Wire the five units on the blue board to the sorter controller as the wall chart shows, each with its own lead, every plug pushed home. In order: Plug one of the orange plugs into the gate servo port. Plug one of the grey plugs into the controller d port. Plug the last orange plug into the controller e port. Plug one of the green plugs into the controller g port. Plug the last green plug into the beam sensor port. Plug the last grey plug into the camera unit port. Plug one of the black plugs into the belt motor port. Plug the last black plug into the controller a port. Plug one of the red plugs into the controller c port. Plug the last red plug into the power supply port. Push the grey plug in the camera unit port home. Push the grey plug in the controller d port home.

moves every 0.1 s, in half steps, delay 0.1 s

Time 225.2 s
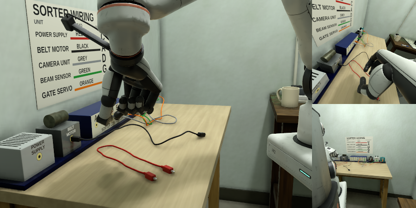C512 R467545419466593514539500592009t525544654i525589657m509561605r486557594l469555584e568458427

B520557500
B521560500
B522563500
B523564500
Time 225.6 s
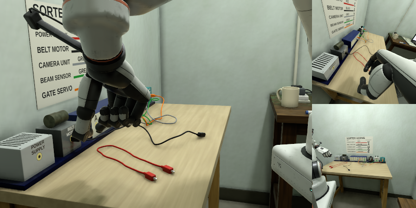C512 R461545393466593514539500592009t525544654i525589657m509561605r486557594l469555584e562458402

B522561500
B521559499
B520556499
B518550500
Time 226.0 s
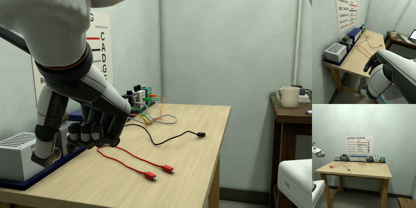C512 R454545365466593515539500592009t525544654i525589657m509561605r486557594l469555584e555458374

R501498504 B515543500
B512536500
B510528500
B507519500
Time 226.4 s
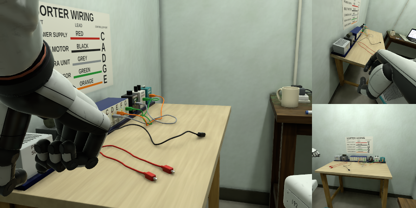C512 R449545347466593515539500592009t525544654i525589657m509561605r486557594l469555584e550458354

B503509500
hold
hold
hold
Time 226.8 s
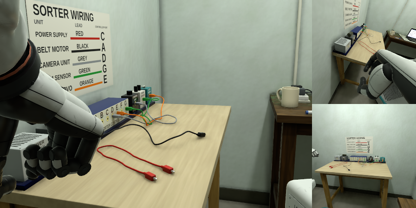C512 R448545343466593515539500592009t525544654i525589657m509561605r486557594l469555584e549458348

hold
R508496514500502500500
R517492531500508500500
R528492550500520500500
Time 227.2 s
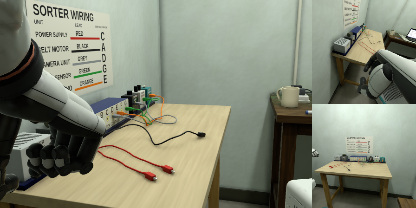C512 R449545345466593515541500591010t525544654i525589657m509561605r486557594l469555584e549458349

R538496564501534502500
R543500575501540502500
R548500585502544499500
R549502590501544498500
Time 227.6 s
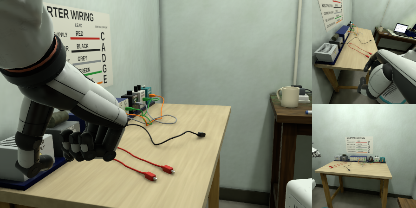C512 R458544360469592523562501578010t525544654i525589657m509561605r486557594l469555584e551455354

R549502590502544499500
R549504590502544499500
R549506590502542499500
R549506590502542499500
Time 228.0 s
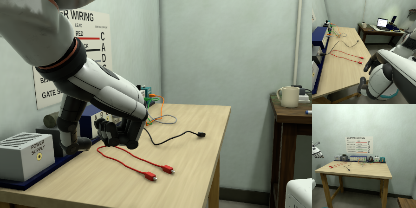C512 R469545380478592532584501554010t525544654i525589657m509561605r486557594l469555584e551453361

R551506590501542498500
R549506588501540498500
R549508590502542499500
R549508590502542499500
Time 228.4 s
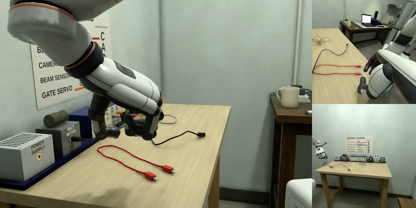C512 R480547400489592538597501526010t525544654i525589657m509561605r486557594l469555584e552452369

R549508588501540498500
R549510590503540497500
R547510589504540499500
R547512591502540499500
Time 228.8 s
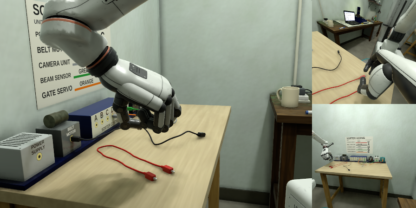C512 R491549420502591540600500495010t525544654i525589657m509561605r486557594l469555584e551452378

R547512591502540499500
R549514588502540499500
R548514586502540499500
R549516590501542498500
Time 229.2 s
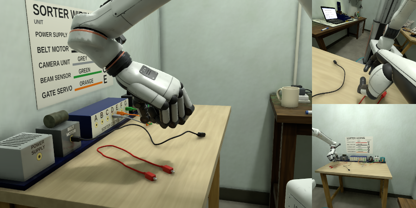C512 R502553439514591538594500465010t525544654i525589657m509561605r486557594l469555584e549454389

R547518591501544498500
R549522588504544499500
R548524586504542499500
R544526579502540499500
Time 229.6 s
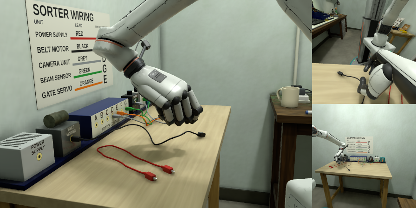C512 R514557459528591532576500435010t525544654i525589657m509561605r486557594l469555584e547460403

R542528572502540499500
R534528555502534499500
R525528539502526499500
R516522521502516499500
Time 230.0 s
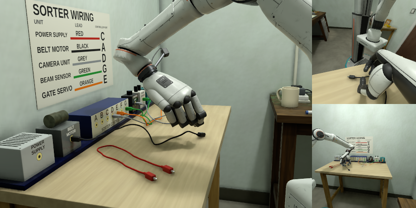C512 R522564473537590522554499416010t525544654i525589657m509561605r486557594l469555584e547469418

R508514508
R502504501502500501500
hold
hold
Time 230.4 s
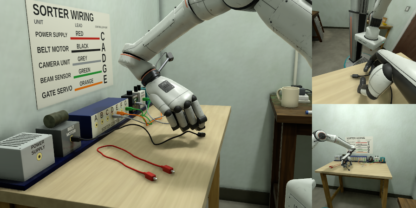C512 R524567475538590521550499413010t525544654i525589657m509561605r486557594l469555584e547472421

hold
hold
R501498498
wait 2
R508500500500492500500
R516500504500484500500
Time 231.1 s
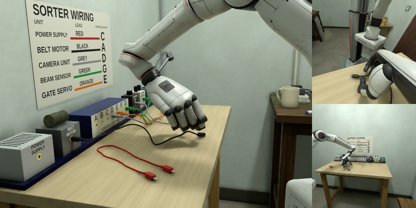C512 R524567475538590522550500413010t525544654i525589657m509561605r486557594l469555584e547471421

R522504504500478500500
R524508506502474499500
R522512504502474501500
R519514503500474500500
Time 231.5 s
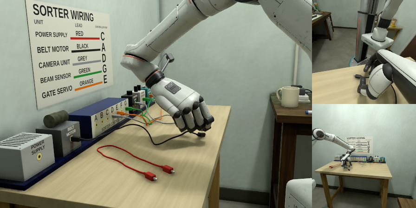C512 R528568477534590527563500422010t525544654i525589657m509561605r486557594l469555584e548468418

R516520504500482500500
R513524503500490500500
R508522500
R504520499
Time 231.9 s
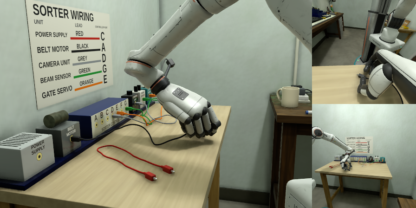C512 R531573478529590532574500432010t525544654i525589657m509561605r486557594l469555584e550465416

R502514499
R502508499
hold
hold
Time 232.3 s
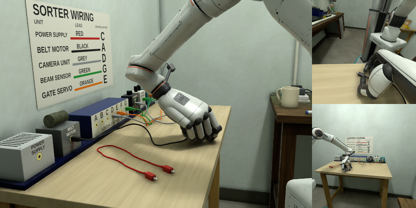C512 R531576478529590532574500432009t525544654i525589656m509561605r486557594l469555584e549467417

R502500501
R505498503
R505498505
R505500503
R502500501
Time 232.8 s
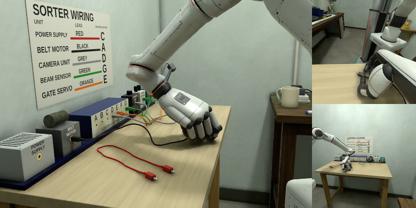C512 R531576479529590532574500432009t525544654i525589657m509561605r486557594l469555584e549467417

Ri499500500
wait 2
R502502499t500505500i501495500
R502504499
hold
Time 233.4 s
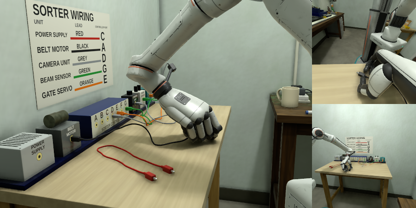C512 R532576479529590532574500432006t525547654i525586656m509561605r486557594l469555584e549467417

Ri500496500
Rt499502501i500496501
Ri500496501
Rt499499500i499500500
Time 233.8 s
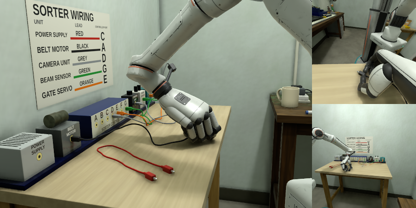C512 R532576479529590532574500432001t525549654i526582657m509561605r486557594l469555584e549467417

Rt500507497i501493496m500501498r500500498l501500499
Rt501515493i503485492m500500495r500500496l501501496
R501500498t502520490i504481489r500500496
R501486498t502519491m500500495r500500496l501501496
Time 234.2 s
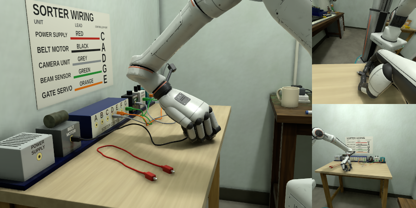C512 R532576479529590532574500432000t525551653i526580656m509562602r486557591l470556581e549467417

R499470498500498500500m500500495r500500496l501501497
R489454497500490500500t501516493i503485492m500500496r500500496l501501497
R478448494500478500500t501511496i502489495m500500496r500501496l500501497
R466452490502464499500t501509496i502490495m500500496r500501496l500501497
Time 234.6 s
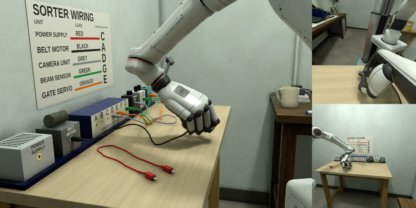C512 R530569479527590533578500437000t525551654i526580656m509562596r486557586l470557577e550464415

R458462489502452499500t501511495i502488494m500500496r500501496l500501497
R453472488502448499500t502513494i503487493m500501496r499501496l500501497
R451478488502448499500t502516493i503485492
R449482489500448500500t502517492i503483490m500502498r499502498
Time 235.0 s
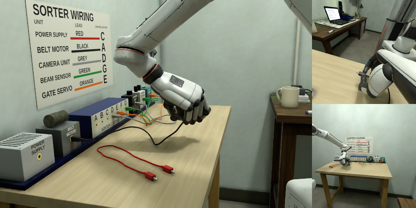C512 R519562477513590541595500469000t525551654i527580656m509562591r486559581l469559573e552458405

R445484490500446500500t502519491i503481489
R446488492502448499500t503519490r500502499
R444490492501448502500
R443492495501446502500i503481488
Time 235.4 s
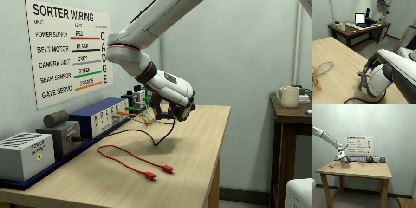C512 R506559476497590543600499509000t524552654i527580657m509564589r486560580l469559573e554454397

R443494495501446502500
R441498495501448502500
R439498498501448502500
R437502498501446502500
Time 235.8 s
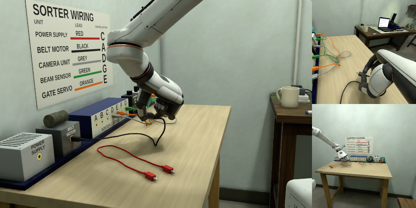C512 R492558475480590538588499547000t524551654i526580657m509564589r486561580l469559573e557451392

R434504501501446502500
R433506504501446502500
R431508506501446504500
R434512509499452504500
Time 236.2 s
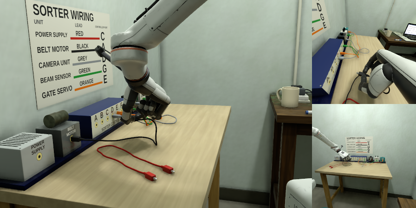C512 R475560474467590527561499579000t524551654i526580657m509564589r486561580l469559573e559450391

R437512513499456502500
R443514513501464504500
R456512512501474504500
R472510510
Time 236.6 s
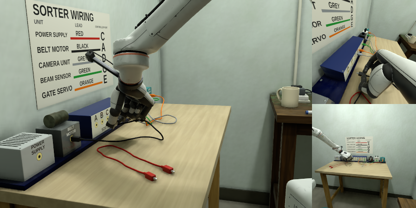C512 R461564476460590515534500594000t524551654i526580657m509564589r486561580l469559573e557451394

R484504509
R495502503501500502500t503519491i504482489
Rt502514494i503486492m500501498r499501498l500501499
R502496499501500502500t502510496i502490495l500501498
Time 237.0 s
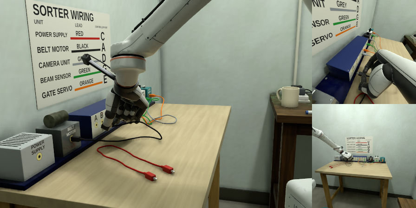C512 R458565477459590513531500595000t524551654i526580657m509564589r486561580l469559572e555453395

Rt502509496m500500499l500500499
Rr500501500
Rm500499501
R502500501
hold
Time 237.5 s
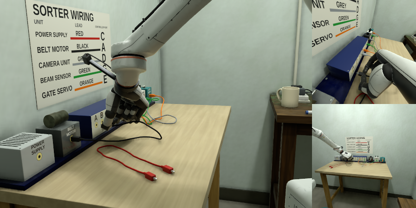C512 R458565477459590514531500595000t524551654i526580657m509564588r485562579l468560571e555453395

hold
hold
R498496501500504500500
R492496502500508500500
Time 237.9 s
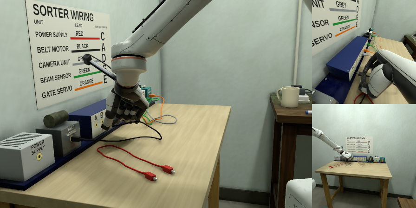C512 R458565478459590514531500595000t524551654i526580657m509564588r486562579l468560571e555453395

R488498501499506498500
R490500501499504498500
R490498503l501500501
R490498503500502500500
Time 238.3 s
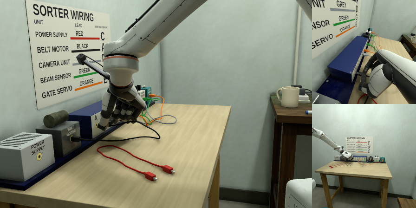C512 R455565478460591515536500593000t524551654i526580657m509564588r485562579l468560571e552455396

R490496503
R492498502
R494498502
Rt502510496i502489495
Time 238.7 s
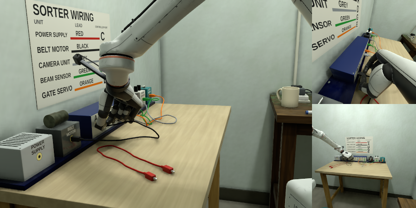C512 R453565479461591515536500593000t524551654i526580657m509564588r485562579l469560572e550456397

Rt502513495i502487493m500500501
Rt503515494i503485492
Rt503518492i504482490r500499500
R498498501t503520490i504480488
R496498501t504521490
R494498500500502500500
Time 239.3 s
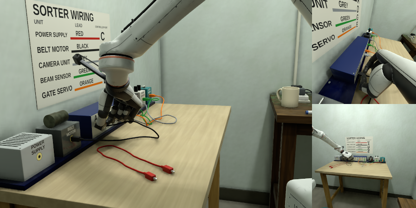C512 R453565479460591515536500593000t523552654i526580657m509564589r486561579l469560572e550456397

R492498500
R489498499500502500500
R487498499501502502500
R487498499501504502500
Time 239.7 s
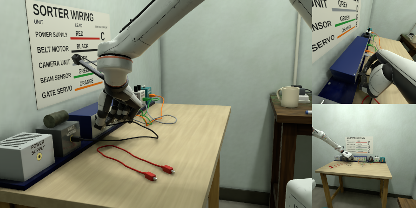C512 R453565479461591516538500592000t523553654i527580657m509564589r486561579l469560572e549457397

R485498500
R485498500500502500500
R485500500
R487500499501502498500
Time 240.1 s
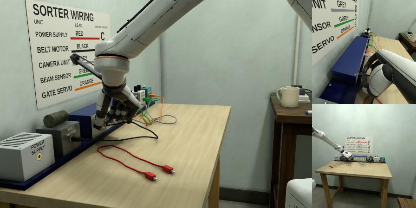C512 R452565480460590517541501591000t521553654i527581657m509564589r486561579l469560572e548458397

hold
R489500499500502500500
hold
R494498500500494500500
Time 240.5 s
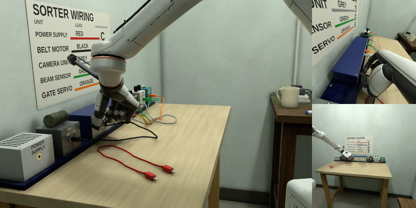C512 R451565480461590518543500590000t521553654i527581657m509564589r486561579l469560572e547458397

R498498499500490500500
hold
R498498499
hold
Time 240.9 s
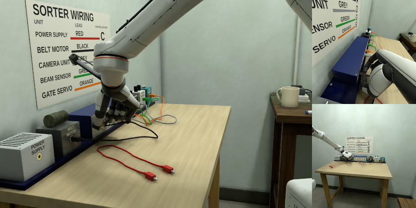C512 R451565480460590517540500592000t522553654i527580657m509564589r486561579l469560572e548458397

hold
R499498498t504517491i502481488m500500501r500500501l501499501
R501498498t504507496i501492494m500499507r500497504l501498505
Rt502496500i498503498m500497511r500499507l501497509
Rt501492502i496509500m500500509r500498508l501497509
Rt501491502i498509501m500500509r500499505l500499503
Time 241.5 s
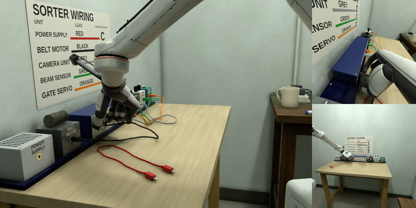C512 R451565479461590517540500592000t523552653i528581656m509562596r486559584l469557577e548457397

R504496499i498506501r500500503l501500503
R506484498t500498500i499501500r500500503
R511470495500496500500r500500503
R522464482500486500500t500501499r500500503l500500502
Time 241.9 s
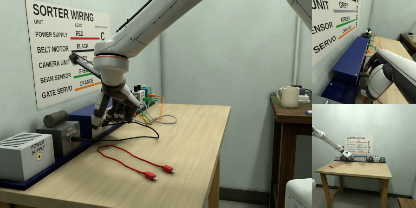C512 R452564479461590517539500592011t524543655i525590657m509562605r486558590l470556583e549457397

R531466471499476498500r500499502
R534474464497460497500
R529482461496450493500r500499501
R525484462497448488500
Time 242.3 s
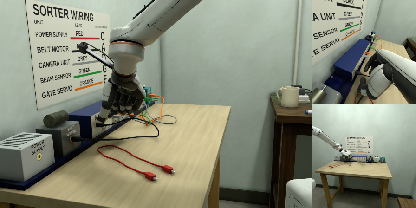C512 R457557473460591508521500598010t524544654i525590657m509562605r486557593l469556585e560450393

R523486461496448486500
R519490462498452486500
R517492464501454487500
R515492465501456487500
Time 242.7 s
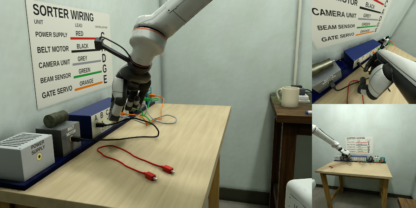C512 R462555464469595493483502598010t524544654i525589657m509562605r486557594l469556585e570445390

R515494465503458487500
R515496463503456487500
R514496461503456489500
R514496461504456491500
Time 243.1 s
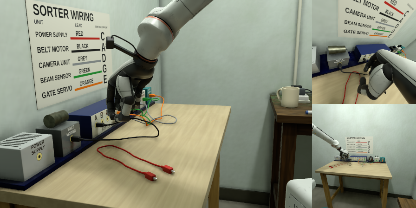C512 R466555456483598488452503587010t524544654i525589657m509562605r486557594l469556585e575444388

R514498461502458493500
R515498463501458496500
R515500463499460496500
R513502465496460499500
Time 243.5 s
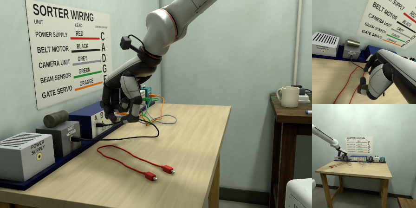C512 R470554447493599487426504567010t524544654i525589657m509562605r486557594l469556585e578443386

R513502465494460500500
R515502465492460500500
R514502461488458503500
R514504459486454504500
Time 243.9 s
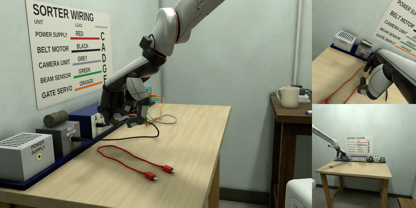C512 R474555439499599484409506542010t524544654i525589657m509562605r486557594l469556585e580442386

R516506458482448503500
R515508457479446499500
R515512457477448498500
R515516455476446496500
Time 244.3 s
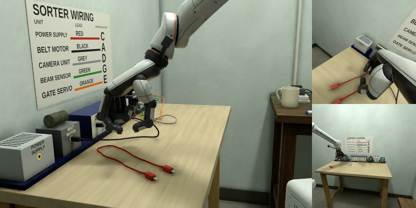C512 R477556430506597475400507504010t524544654i525589657m509562605r486557594l469556585e576444391

R513518455478446494500
R511520458481448493500
R512524460488450493500
R511524464490454494500
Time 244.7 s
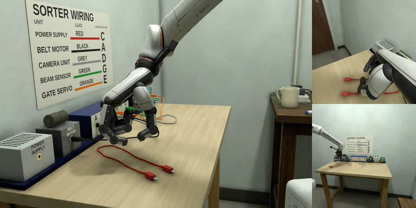C512 R481560420522592468407509463010t524544654i525589657m509562605r486557594l469556585e565449400

R509524471492462494500
R507522479497474495500
R505518486497486497500
R504514493
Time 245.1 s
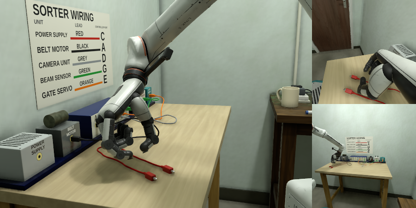C512 R484565414534590472422510438010t524544654i525589657m509562605r486557594l469556585e557454403

hold
R501500498500500500500
hold
R502498499
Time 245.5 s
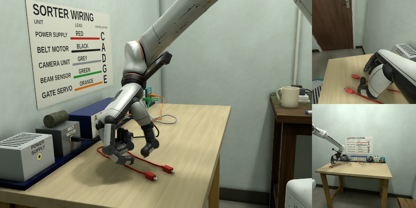C512 R484567413535589472423510436010t524544654i525589657m509562605r486557594l469556585e555455404

R507500496
R517502485501500498500
R523508477505500497500
R523518477505500497500
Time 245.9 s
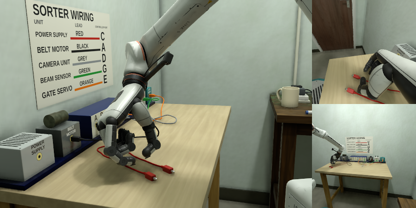C512 R486568412536589472424511437010t524544654i525589657m509562605r486557594l469556585e556455403

R520528480503502495500
R511528489
R505522495
R504516499
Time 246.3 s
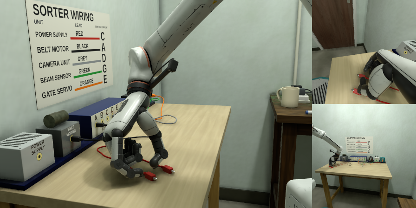C512 R490573408538589474423515437010t524544654i525589657m509562605r486557594l469556585e557454401

R502510499
hold
hold
R502502499t500501500i500499500
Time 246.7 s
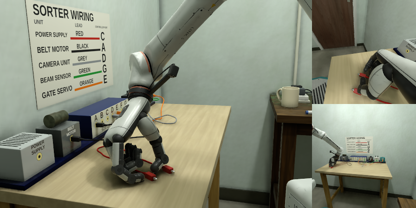C512 R490576408538589474423514437010t524544654i525589656m509562605r486557594l469556585e556454402

Rt500504500i500495500
hold
R502502501t500504500i500496500
Ri500496501
Rt500503500i500496501
